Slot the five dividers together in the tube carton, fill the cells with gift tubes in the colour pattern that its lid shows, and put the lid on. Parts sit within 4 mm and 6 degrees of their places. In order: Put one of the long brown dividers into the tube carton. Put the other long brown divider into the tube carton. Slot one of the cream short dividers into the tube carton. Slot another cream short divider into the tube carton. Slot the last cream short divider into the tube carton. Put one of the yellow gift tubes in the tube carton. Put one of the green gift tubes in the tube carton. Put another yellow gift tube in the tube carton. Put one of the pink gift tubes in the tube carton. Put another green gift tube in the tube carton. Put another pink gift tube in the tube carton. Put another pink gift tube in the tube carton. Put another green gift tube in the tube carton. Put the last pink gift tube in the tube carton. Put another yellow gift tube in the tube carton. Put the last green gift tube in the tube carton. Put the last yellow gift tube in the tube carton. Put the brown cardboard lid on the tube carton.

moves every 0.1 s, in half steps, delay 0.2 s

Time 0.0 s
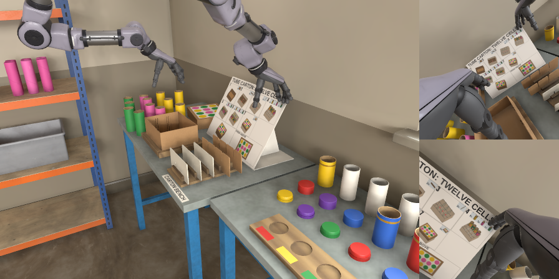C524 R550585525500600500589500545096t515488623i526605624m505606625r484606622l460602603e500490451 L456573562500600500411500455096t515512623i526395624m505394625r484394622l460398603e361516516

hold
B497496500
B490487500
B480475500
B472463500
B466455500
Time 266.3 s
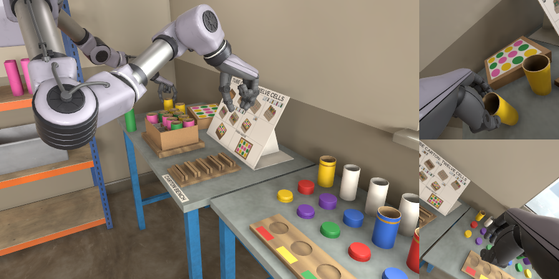C524 R514561441500600501589499545021t515529624i522565625m505565625r489540566l473537560e439541374 L439620664500600500411499455044t515483624i523424625m505425625r489460563l473462557e381543589

L500498500r500499497l500499498
L501484498
L501464498r500499498l500499498
L499442496
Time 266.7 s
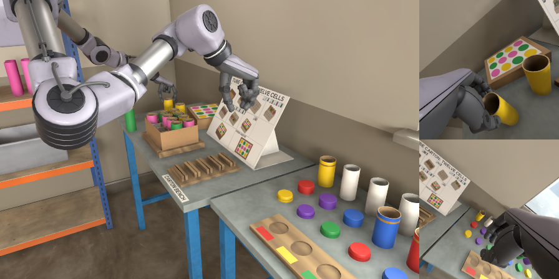C524 R514561441500600501589499545021t515529624i522565625m505565625r489540566l473537560e439541374 L439620664500600500411499455044t515483624i523424625m505425625r489460559l473462554e380543589

L498426491
L499412477r500499499l500499499
L499408462
L498412443
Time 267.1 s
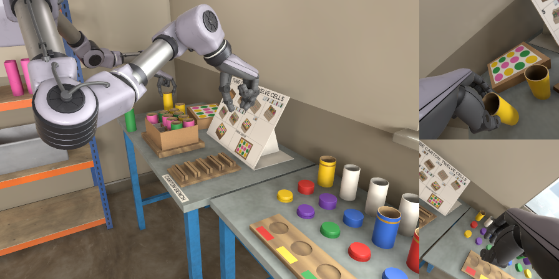C524 R514561441500600501589500545021t515529624i522565625m505565625r489540566l473537560e439541374 L439609663499600500411500455044t515483624i523424625m505425625r488459557l473461552e372547588

L498422429500504500500
L498438416501522502500
L499456412502542507500
L499470404503552509500
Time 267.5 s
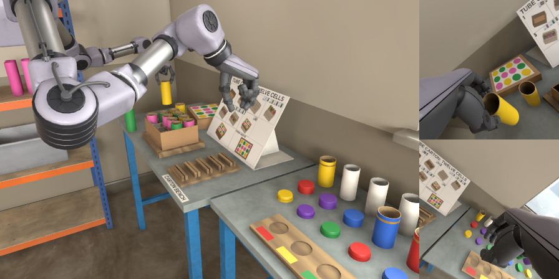C524 R514561441500600501589500545021t515529624i522565625m505565625r489540566l473537560e439541374 L439592653500600501410500456044t515483624i523424625m505425625r488458556l472460552e358549587

L498478393504554507500
L497488384504550507500
L497494384502546507500
L499498383502548507500
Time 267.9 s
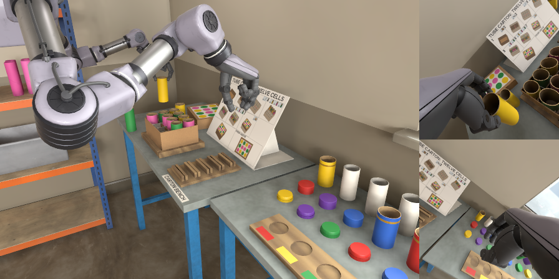C524 R515561441500600501589500545021t515529624i522565625m505565625r489540566l473537560e439541374 L438584633495600506401496486044t515483624i523424625m505425625r488458556l472460552e350551585

L498502385503550509500
L499504391503554509500
L500506394503556509500
L498506399502542507500
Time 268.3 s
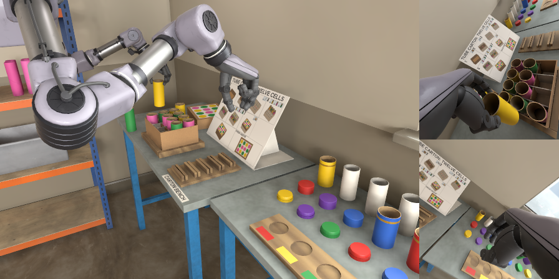C524 R514561441500600501589500545021t515529624i522565625m505565625r489540566l473537560e439541374 L437583610493599511402491518044t515483624i523424625m505425625r488458556l472460552e349557577

L498508401501520504500
L498512420
L500512444
L501508475
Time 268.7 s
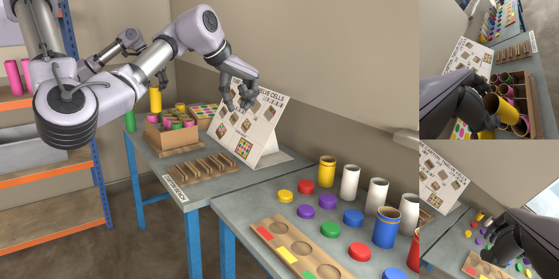C524 R514561441500600501589500545021t515529624i522565625m505565625r489540566l473537560e439541374 L437584590492598516411486544044t515483624i523424625m505425625r488458556l472460552e355565561

L500502494
L500500500
hold
L501502498
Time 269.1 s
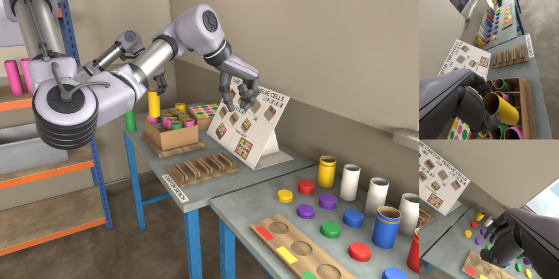C524 R514561441500600501589499545021t515529624i522565625m505565625r489540566l473537560e439541374 L437586582492598516411485544044t515483624i523424625m505425625r488458556l472460552e358568551

L502510499502502499500
L502522499
L503534503
L504542507
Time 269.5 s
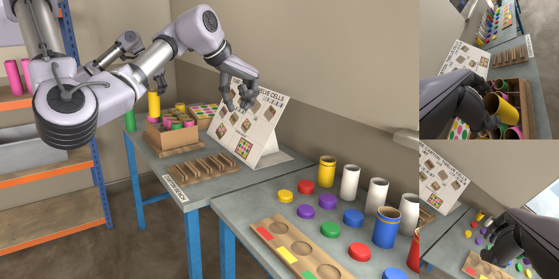C524 R514561441500600501589499545021t515529624i522565625m505565625r489540566l473537560e439541374 L437587582492598516412485544044t515483624i523424625m505425625r488458556l472460552e358568550

L500542508
L494540505
L492532498
L497526491
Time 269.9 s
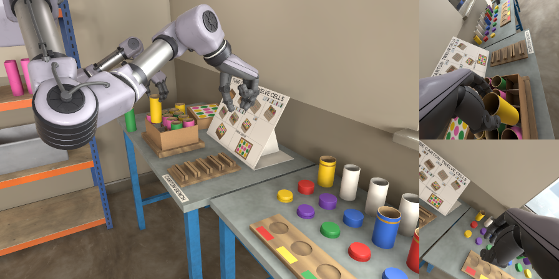C524 R514561441500600501589499545021t515529624i522565625m505565625r489540566l473537560e439541374 L437594583492598517412485545044t515483624i523424625m505425625r488458556l472460552e357569548

L501522490
L501524496497500497500
L496530513490500493500
L490538528482500491500
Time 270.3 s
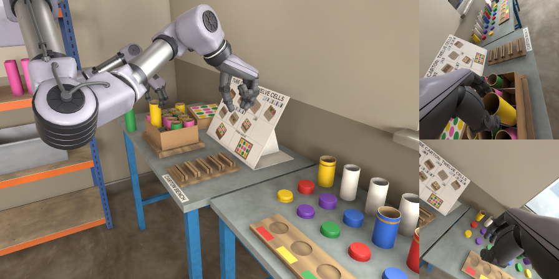C524 R514561441500600501589500545021t515529624i522565625m505565625r489540566l473537560e439541374 L437600582492598517412486545044t515483624i523424625m505425625r488458556l472460552e355569545

L487552531480500490500
L491562524482500491500
L495564511
L499554504
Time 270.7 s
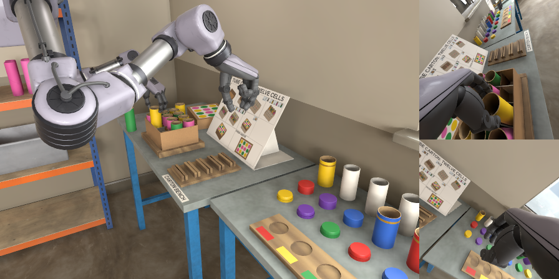C524 R514561441500600501589499545021t515529624i522565625m505565625r489540566l473537560e439541374 L435608586498600507411495546044t515483624i523424625m505425625r488458556l472460552e348566555

L500532500
L500512500
hold
hold
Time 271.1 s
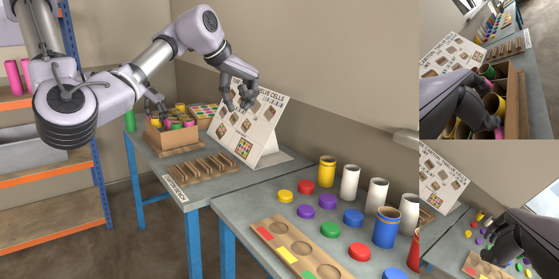C524 R514561441500600501589500545021t515529624i522565625m505565625r489540566l473537560e439541374 L435619587500600502411499546044t515483624i523424625m505425625r488458556l472460552e348566556

L501500498498500499500t500491499i500505500m500504499r500499500
Lt500497500i500502500m500501500
L500502500t500501500i500499500m500499500r500501500
L500502500r500501500
